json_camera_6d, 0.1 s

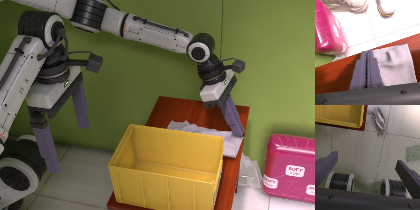R -182 80 845, 6 80 59, -28 58 -76, 128. L 220 70 1120, 43 82 38, -45 55 -70, 2. Camera 1107, -6 -80 -59
{"right": {"position": [-0.182, 0.080, 0.845], "rotation": [0.959, 0.120, -0.257, -0.278, 0.582, -0.764], "gripper": 0.128}, "left": {"position": [0.220, 0.070, 1.120], "rotation": [0.786, -0.134, -0.604, -0.445, 0.555, -0.703], "gripper": 0.002}}

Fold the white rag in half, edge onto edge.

{"right": {"position": [-0.182, 0.080, 0.845], "rotation": [0.959, 0.120, -0.257, -0.278, 0.582, -0.764], "gripper": 0.128}, "left": {"position": [0.222, 0.070, 1.121], "rotation": [0.789, -0.139, -0.599, -0.438, 0.556, -0.706], "gripper": 0.017}}
